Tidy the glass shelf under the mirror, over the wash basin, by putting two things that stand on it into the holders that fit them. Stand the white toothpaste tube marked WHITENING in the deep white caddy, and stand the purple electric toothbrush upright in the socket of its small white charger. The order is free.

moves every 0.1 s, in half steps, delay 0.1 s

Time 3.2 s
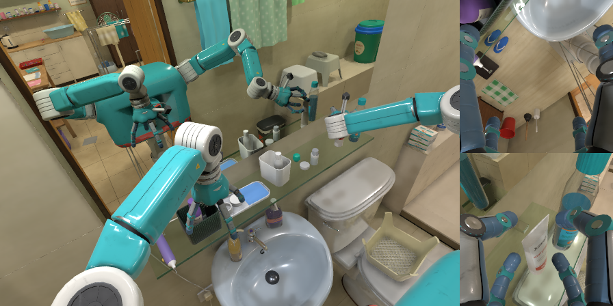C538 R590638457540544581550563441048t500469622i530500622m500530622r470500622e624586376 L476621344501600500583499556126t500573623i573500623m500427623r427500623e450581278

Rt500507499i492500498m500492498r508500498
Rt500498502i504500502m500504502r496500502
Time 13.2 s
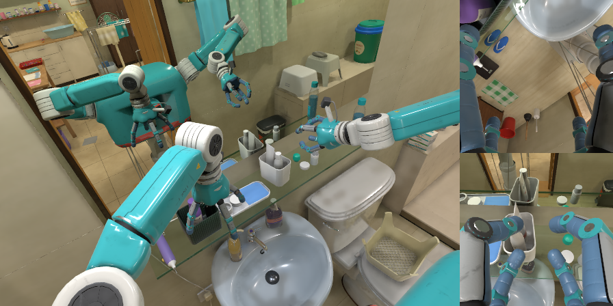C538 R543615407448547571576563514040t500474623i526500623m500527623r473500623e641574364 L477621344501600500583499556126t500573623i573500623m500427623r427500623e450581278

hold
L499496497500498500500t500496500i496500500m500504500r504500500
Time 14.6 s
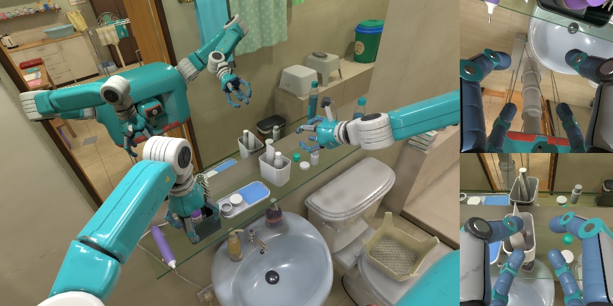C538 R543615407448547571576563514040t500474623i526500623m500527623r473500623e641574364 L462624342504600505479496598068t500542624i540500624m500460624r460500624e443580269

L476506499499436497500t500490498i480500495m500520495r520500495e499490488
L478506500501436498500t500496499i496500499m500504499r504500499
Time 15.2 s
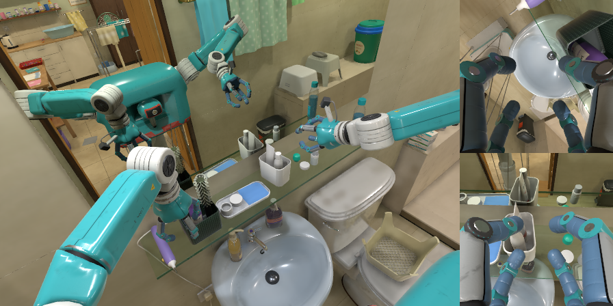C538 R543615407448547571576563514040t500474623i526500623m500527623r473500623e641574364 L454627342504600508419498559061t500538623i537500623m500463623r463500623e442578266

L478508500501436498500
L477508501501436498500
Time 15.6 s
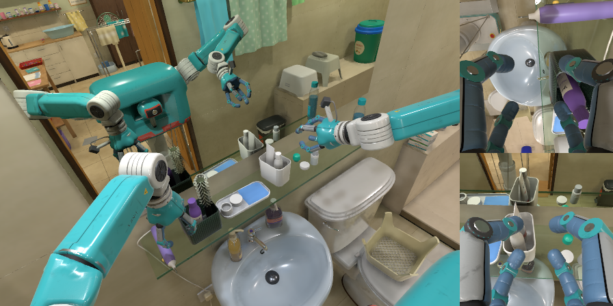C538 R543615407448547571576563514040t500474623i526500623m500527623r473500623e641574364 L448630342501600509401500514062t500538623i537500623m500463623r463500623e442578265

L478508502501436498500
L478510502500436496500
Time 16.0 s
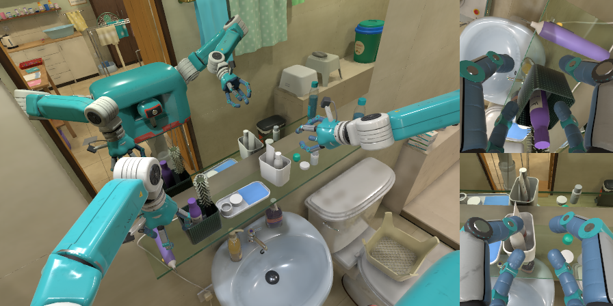C538 R543615407448547571576563514040t500474623i526500623m500527623r473500623e641574364 L443632343500600510406503466062t500538623i537500623m500463623r463500623e442578265

L479512505501436498500e508494506
L481510506501436498500
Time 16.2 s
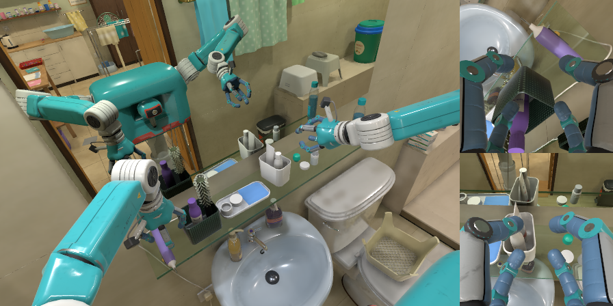C538 R543615407448547571576563514040t500474623i526500623m500527623r473500623e641574364 L441634344498600510417504444062t500538623i537500623m500463623r463500623e443578266

L481510506501436498500
L481512506500436496500
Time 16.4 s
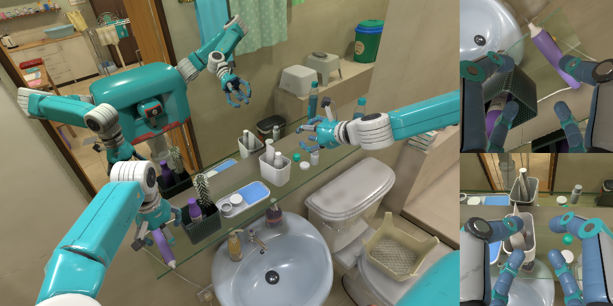C538 R543615407448547571576563514040t500474623i526500623m500527623r473500623e641574364 L439636345497600509433505426062t500538623i537500623m500463623r463500623e443578267

L483514507500436496500
L483516507501438498500
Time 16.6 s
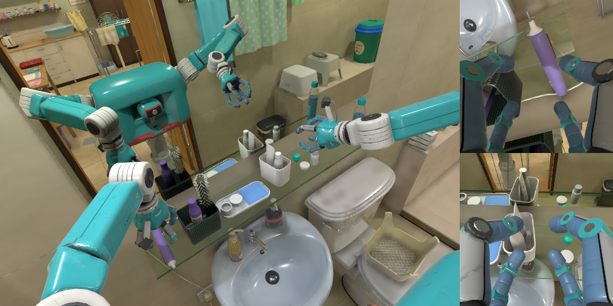C538 R543615407448547571576563514040t500474623i526500623m500527623r473500623e641574364 L436638346497600508453506412062t500538623i537500623m500463623r463500623e444579269

L486518509500450500500
L488518510501466498500
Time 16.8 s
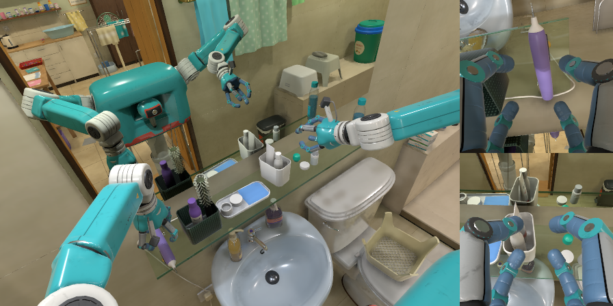C538 R543615407448547571576563514040t500474623i526500623m500527623r473500623e641574364 L435640347495600508471506404062t500538623i537500623m500463623r463500623e445579271

L493510505501482498500
L497502501
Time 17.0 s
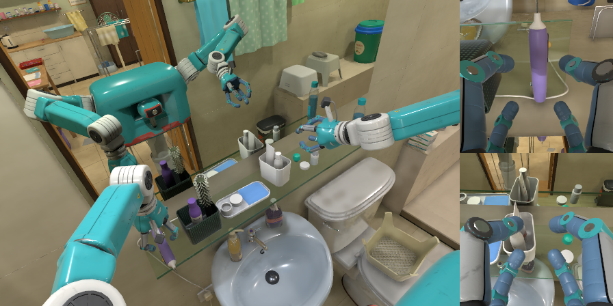C538 R543615407448547571576563514040t500474623i526500623m500527623r473500623e641574364 L434642348496600508479506403062t500538623i537500623m500463623r463500623e445581272

L501496498
hold
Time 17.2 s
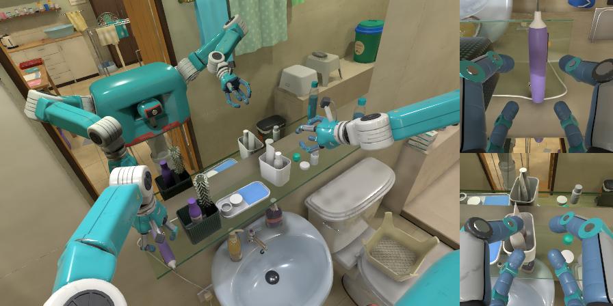C538 R543615407448547571576563514040t500474623i526500623m500527623r473500623e641574364 L434642348496600507479506402062t500538623i537500623m500463623r463500623e445581272

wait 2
L501494498
L502492496
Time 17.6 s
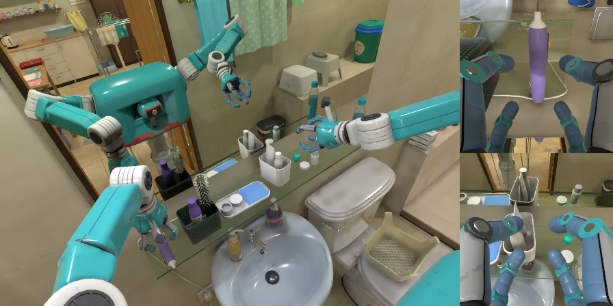C538 R543615407448547571576563514040t500474623i526500623m500527623r473500623e641574364 L433642348496600508479506403062t500538623i537500623m500463623r463500623e445581272

L502492496
hold
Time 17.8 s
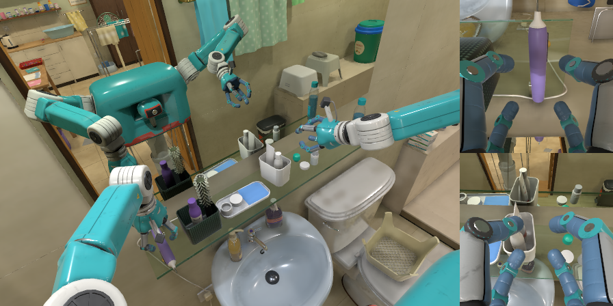C538 R543615407448547571576563514040t500474623i526500623m500527623r473500623e641574364 L434641348496600508479507403062t500538623i537500623m500463623r463500623e445580272

hold
L494518508t500498500i498500500m500502500r502500500
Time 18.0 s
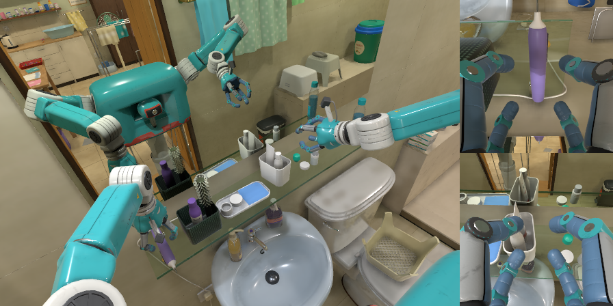C538 R543615407448547571576563514040t500474623i526500623m500527623r473500623e641574364 L434641347496600508479507403062t500538623i537500623m500463623r463500623e445580272

L488542519500498500500i495500499m500505499r505500499
L482564527t500494499i490500498m500510498r510500498
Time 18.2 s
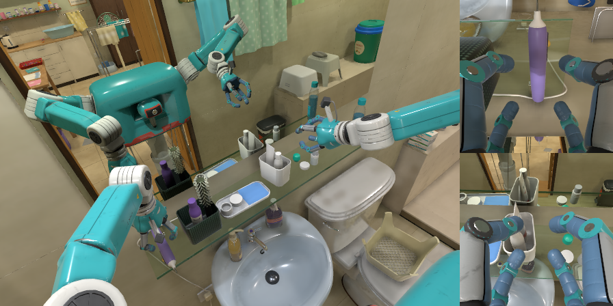C538 R543615407448547571576563514040t500474623i526500623m500527623r473500623e641574364 L433644349496600508479507402060t500537623i537500623m500464623r464500623e445584274

L480572530t500498500i497500500m500503500r503500500
L484564523t500501501i503500501m500497501r497500501
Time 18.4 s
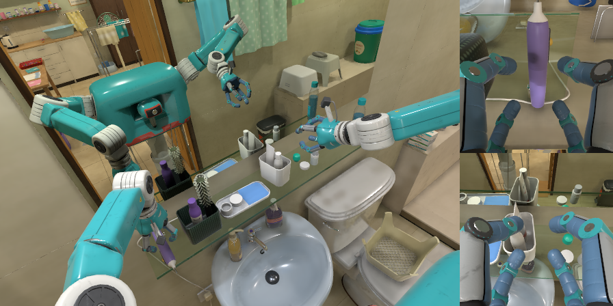C538 R543615407448547571576563514040t500474623i526500623m500527623r473500623e641574364 L430652352496600507480506402052t500534622i531500622m500469622r469500622e445590278

L490546515t500498501i498500501m500502501r502500501
L495534509t500496500i496500500m500504500r504500500
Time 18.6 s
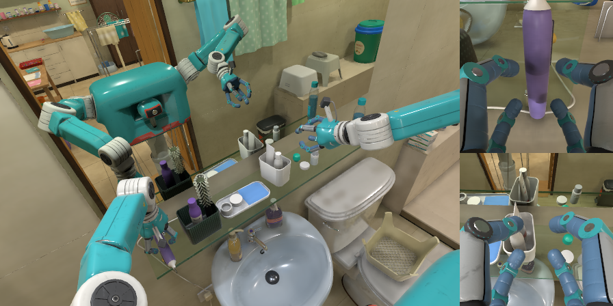C538 R543615407448547571576563514040t500474623i526500623m500527623r473500623e641574364 L428659354496600507480506402055t500535623i533500623m500467623r467500623e446594281

L498526504t500495500i495500500m500505500r505500500
L500512500t500495500i495500500m500505500r505500500
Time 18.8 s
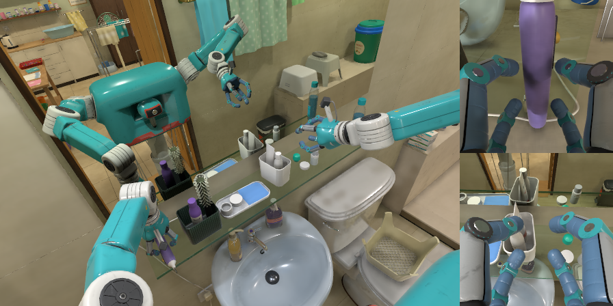C538 R543615407448547571576563514040t500474623i526500623m500527623r473500623e641574364 L428663355496600507480506402048t500532623i530500623m500470623r470500623e446596282

L500502500t500501500i495500500m500505500r505500500
Lt500501500i499500500m500505500r505500500
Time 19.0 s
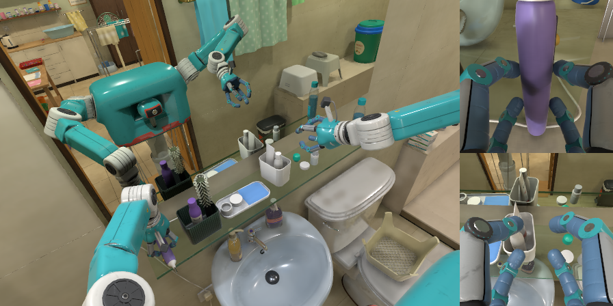C538 R543615407448547571576563514040t500474623i526500623m500527623r473500623e641574364 L428664356496600507480506402044t500530623i528500623m500472623r472500623e446597282

Lt500496499i496500499m500503499r504500499
Lt500490497i490500496m500509496r509500496
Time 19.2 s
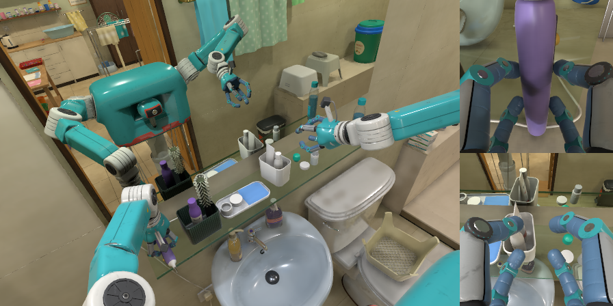C538 R543615407448547571576563514040t500474623i526500623m500527623r473500623e641574364 L428664356495600507480506402044t500531623i528500624m500474624r473500624e446597282

Lt500486495i483500493m500515493r516500493
Li483500493m500516493r516500493
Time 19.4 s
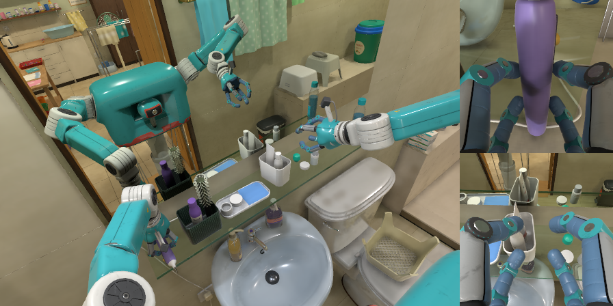C538 R543615407448547571576563514040t500474623i526500623m500527623r473500623e641574364 L428664356495600507480506402041t500529623i527500623m500474623r474500623e446597282

Lt500488496m500515494
hold
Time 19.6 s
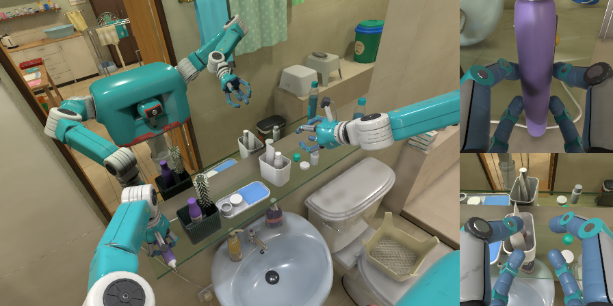C538 R543615407448547571576563514040t500474623i526500623m500527623r473500623e641574364 L428664356495600507480506402040t500528622i526500622m500475622r475500622e446597282

hold
hold
Le489514494
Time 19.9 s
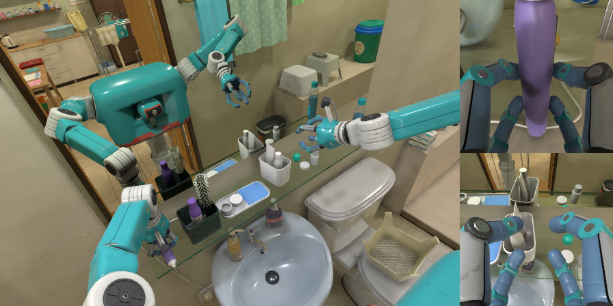C538 R543615407448547571576563514040t500474623i526500623m500527623r473500623e641574364 L428664356495600507480506402040t500528623i526500622m500475622r475500622e446597282

L503494499e482528491
Le482532491
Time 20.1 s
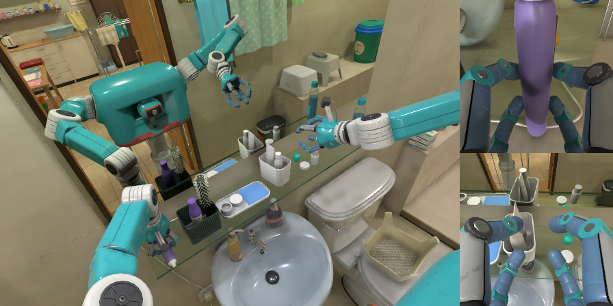C538 R543615407448547571576563514040t500474623i526500623m500527623r473500623e641574364 L428664356496600508479506402040t500528623i526500622m500475622r475500622e444600281

Le484534492
Le487534495
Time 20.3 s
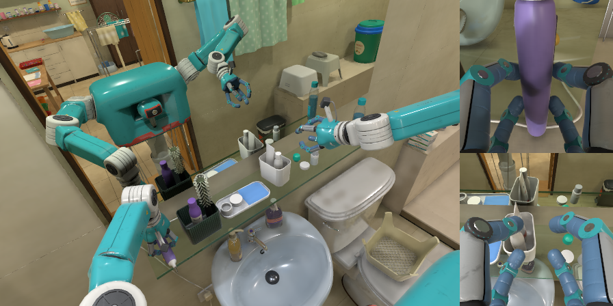C538 R543615407448547571576563514040t500474623i526500623m500527623r473500623e641574364 L428664356496600507480506402040t500528623i526500622m500475622r475500622e442603280

Le489532494
L501494498e491534495
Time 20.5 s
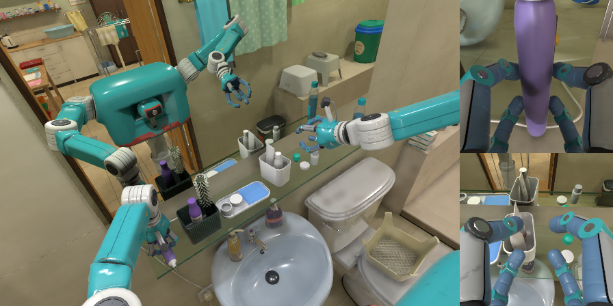C538 R543615407448547571576563514040t500474623i526500623m500527623r473500623e641574364 L428664356496600507480506402040t500528623i526500622m500475622r475500622e441607280

L501494498e494536499
Le496538498
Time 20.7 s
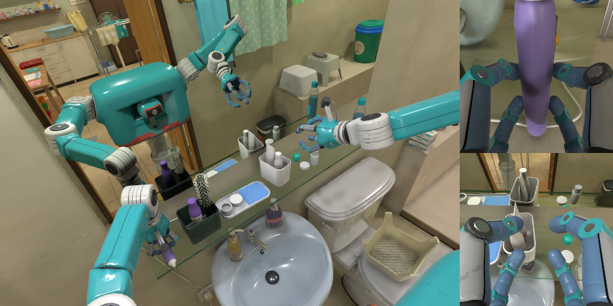C538 R543615407448547571576563514040t500474623i526500623m500527623r473500623e641574364 L428664356496600507480506402040t500528623i526500622m500475622r475500622e440611280

L503494499502500501500e496542500
Le501538503
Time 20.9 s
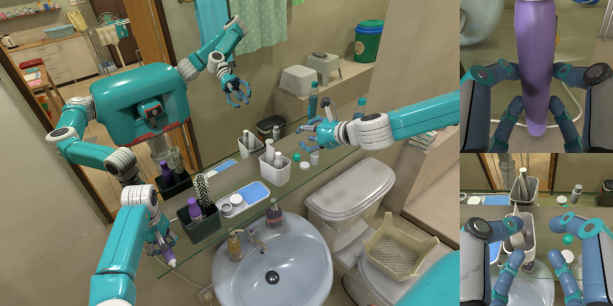C538 R543615407448547571576563514040t500474623i526500623m500527623r473500623e641574364 L428664356496600508480507402040t500528623i526500622m500475622r475500622e440616280

Le503534506
Re501500498 L501496498e507542508
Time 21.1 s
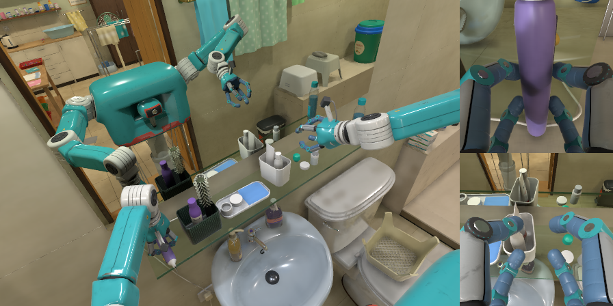C538 R543615407448547571576563514040t500474623i526500623m500527623r473500623e641574364 L428664356496600508480507402040t500528623i526500622m500475622r475500622e440617280

Le511554510
L499498497e511542508
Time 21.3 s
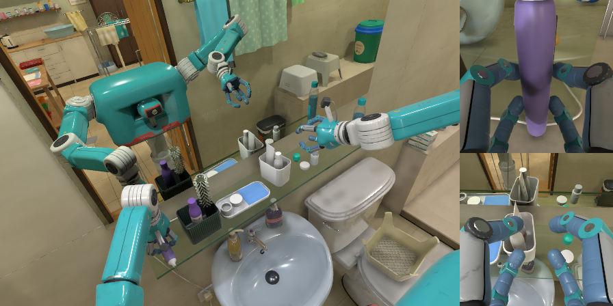C538 R543615407448547571576563514040t500474623i526500623m500527623r473500623e641574364 L428664356496600507480506402040t500528623i526500622m500475622r475500622e441624281

L500492500e515532510
Li484501494r515501494e519534512
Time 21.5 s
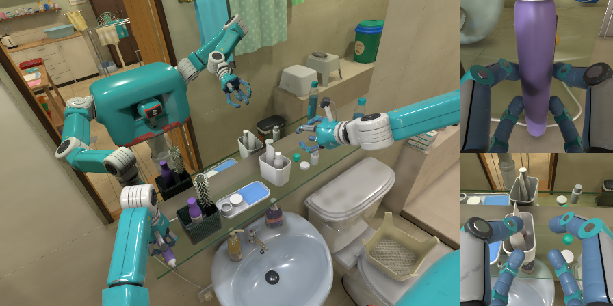C538 R543615407448547571576563514040t500474623i526500623m500527623r473500623e641574364 L428664356496600508479507402040t500528623i526500622m500475622r475500622e442627282

Le519532512
L501494498i484501494r515501494e520528510
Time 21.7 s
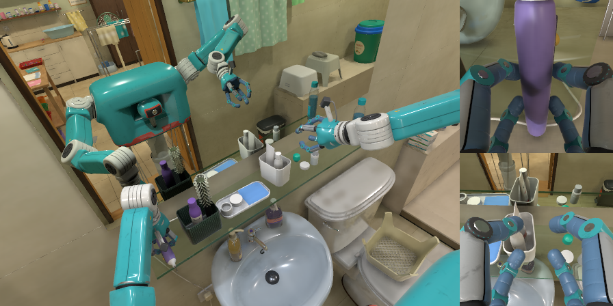C538 R543615407448547571576563514040t500474623i526500623m500527623r473500623e641574364 L428664356496600508479507402040t500528623i526500622m500475622r475500622e444631283

Li484501494r515501494e521526511
Li484501494r515501494e522522514
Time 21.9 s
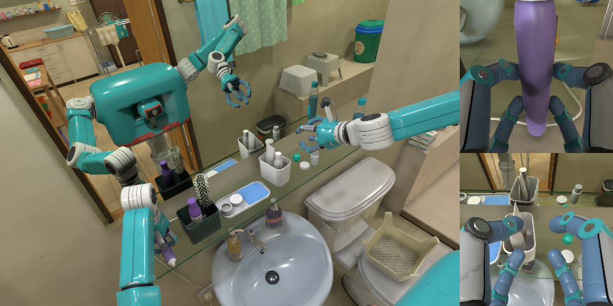C538 R543615407448547571576563514040t500474623i526500623m500527623r473500623e641574364 L428664356496600508479507402040t500528623i526500622m500475622r475500622e446633285

L504482493i484501494r515501494
L507458486i484501494r515501494
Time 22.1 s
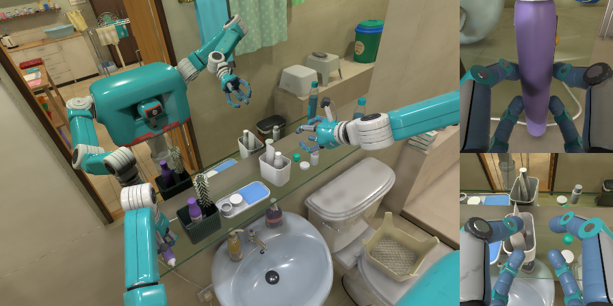C538 R543615407448547571576563514040t500474623i526500623m500527623r473500623e641574364 L428663355496600507479506402040t500528623i526500622m500475622r475500622e448635285

L510438480495508504500i484501494m501514495r515501494e484464496
L516428477485522508500i484501494m501514495r515501494e484436496
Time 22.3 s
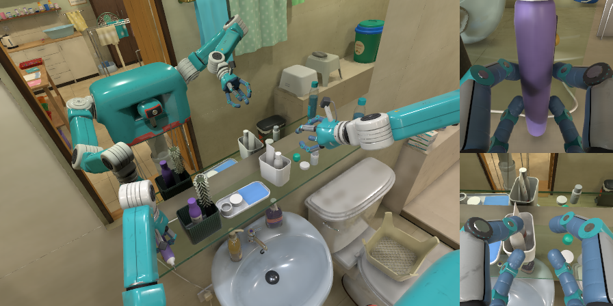C538 R543615407448547571576563514040t500474623i526500623m500527623r473500623e641574364 L429657353495600506477505403040t500528623i526500622m500475622r475500622e446632285

L520432474475534509500i484502494m501514495r515502494e488416501
Re500504500 L519444476471542512500i484502494m501514495r515502494e495412502
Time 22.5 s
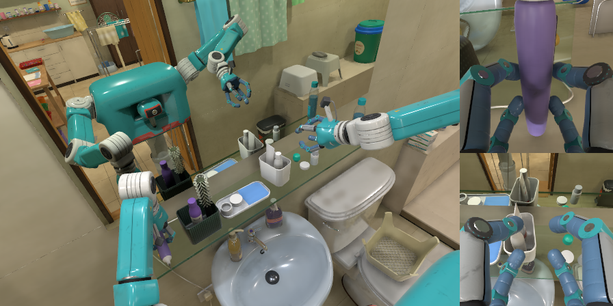C538 R543615407448547571576563514040t500474623i526500623m500527623r473500623e641574364 L431650351491600498465495406040t500528623i526500622m500475622r475500622e445623285

L516452477471546512500i484502494m501514495r515502494e502416501
L519454476471546512500i484502494m501514495r515502494e507422499
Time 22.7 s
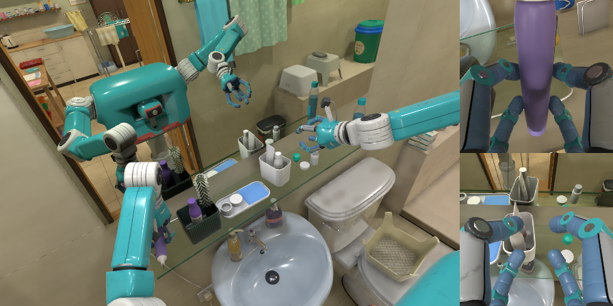C538 R543615407448547571576563514040t500474623i526500623m500527623r473500623e641574364 L432645348486598489450483415040t500528623i526500622m500475622r475500622e445614285

L524456476473546513500i484502494m501514495r515502494e510432498
L527456478475546514500i484502494m501514495r515502494e511440497
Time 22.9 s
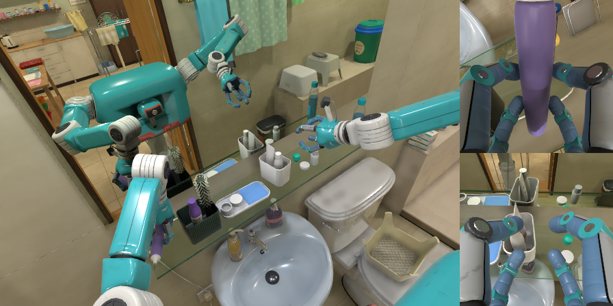C538 R543615407448547571576563514040t500474623i526500623m500527623r473500623e641574364 L435641346478596483437473427040t500528623i526500622m500475622r475500622e446606285

L529460479476546515500i484502494r515502494e510446494
L530462482478546516500i484502494r515502494e512446495
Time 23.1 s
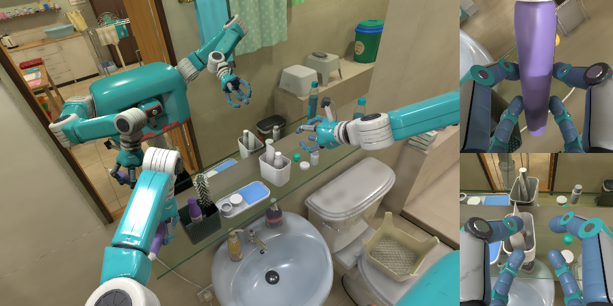C538 R543615407448547571576563514040t500474623i526500623m500527623r473500623e641574364 L437636344470593479428463442040t500528623i526500622m500475622r475500622e447600284

L535466484478548516500i484502494r515502494e516446495
L540466487480550517500i485502494r515502494e519446494
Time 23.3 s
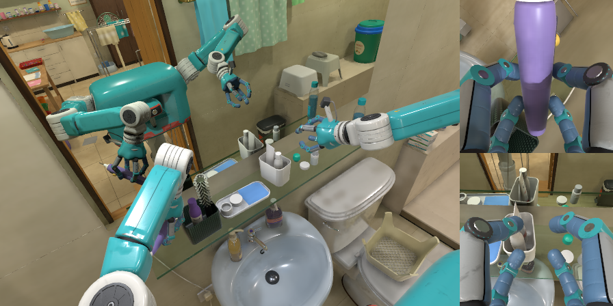C538 R543615407448547571576563514040t500474623i526500623m500527623r473500623e641574364 L441633342460589477421454459040t500528623i526500622m500475622r475500622e448594284

L543470491482548518500i485502494r515502494e522448493
L544474494484548519500i484502494m501515494r515502494e525448495
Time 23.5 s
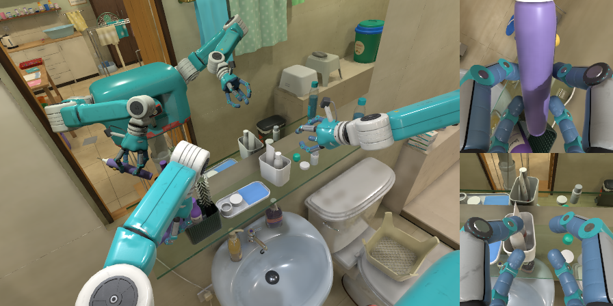C538 R543615407448547571576563514040t500474623i526500623m500527623r473500623e641574364 L445630342450584480418447478040t500528623i526500622m500475622r475500622e451589283

L547478497484548519500i484502494m501515494r515502494e525460500
L548482503485548519500i484502494r515502494
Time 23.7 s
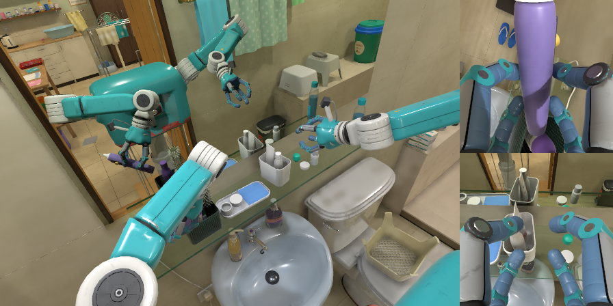C538 R543615407448547571576563514040t500474623i526500623m500527623r473500623e641574364 L450628342441579485420440496040t500528623i526500622m500475622r475500622e453584283

L552486509487548520500i485502494r515502494
L555488515487548520500i485502494m501514495r515502495
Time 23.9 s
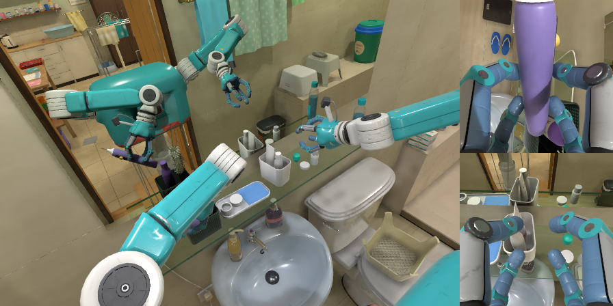C538 R543615407448547571576563514040t500474623i526500623m500527623r473500623e641574364 L455627343433574492426434514040t500528623i526500622m500475622r475500622e456582283

L557492521488548523500i485502494m501514495r515502495
L559496526491548527500i484502494m501515494r515502494
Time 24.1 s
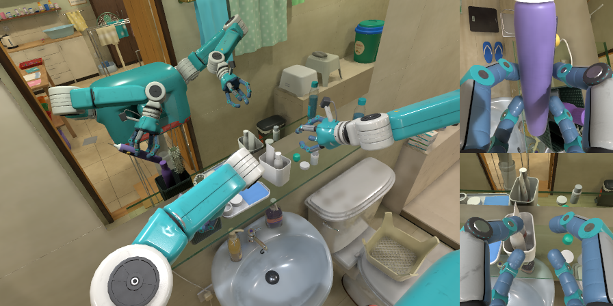C538 R543615407448547571576563514040t500474623i526500623m500527623r473500623e641574364 L461626346426568502436429530040t500528623i526500622m500475622r475500623e459581285

L558500532492546528500i484502494m501515495r515502494
L557504539491546529500i484502494m501515495r515502494
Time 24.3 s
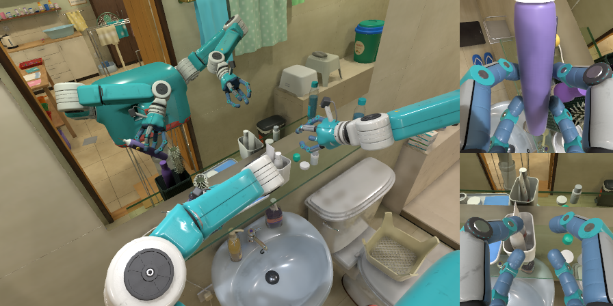C538 R543615407448547571576563514040t500474623i526500623m500527623r473500623e641574364 L467626350421560513450424543040t500528623i526500622m500475622r475500623e464580288

L554508544493542530500i485502494m501515495r515502494
L550512551494542533500i485502494m501515494r515502494
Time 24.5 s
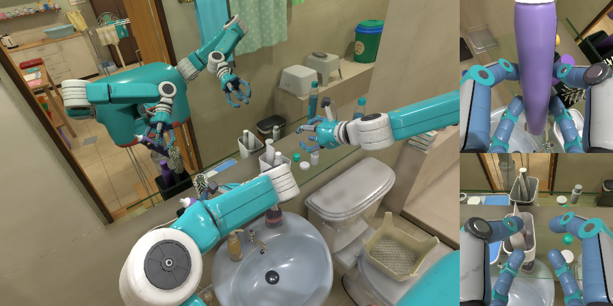C538 R543615407448547571576563514040t500474623i526500623m500527623r473500623e641574364 L472627355417551525467421552040t500528623i526500622m500475623r475500623e469580291

L546516555493540535500i485502494m501515494r515502494e559504526
L539520559493538539500i485502494m501515494r515502494e561508525
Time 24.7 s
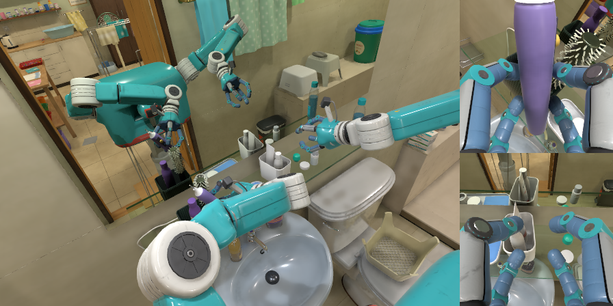C538 R543615407448547571576563514040t500474623i526500623m500527623r473500623e641574364 L477629362416541536486420558040t500528623i526500622m500475623r475500623e475581294

L529522560494536542500i485502494m501515494r515502494
L520526562493532544500i485502494m501515494r515502494e536540526
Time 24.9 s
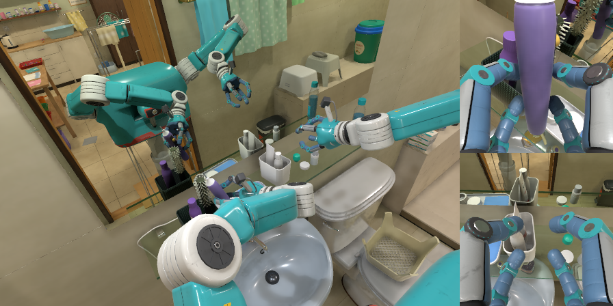C538 R543615407448547571576563514040t500474623i526500623m500527623r473500623e641574364 L480632369416528547507421561040t500528622i526500622m500475623r475500623e481583297

L507528560493526539500i485502494m501515494r515502494e515560528
L495530554494520533500i485502494m501515494r515502494e501564523
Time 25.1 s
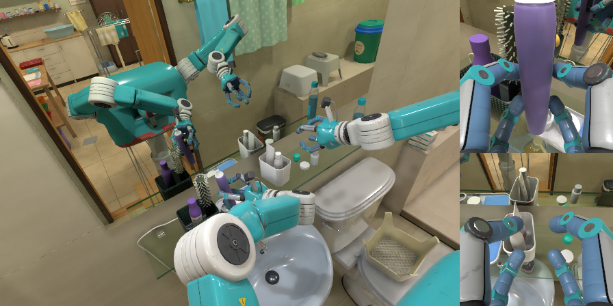C538 R543615407448547571576563514040t500474623i526500623m500527623r473500623e641574364 L481636377418515555528427562040t500528623i526500622m500475623r475500623e484589300

L484528544497512523500i485502494m501515494r515502494e498554517
L478526534i485502494m501515494r515502494e501540512
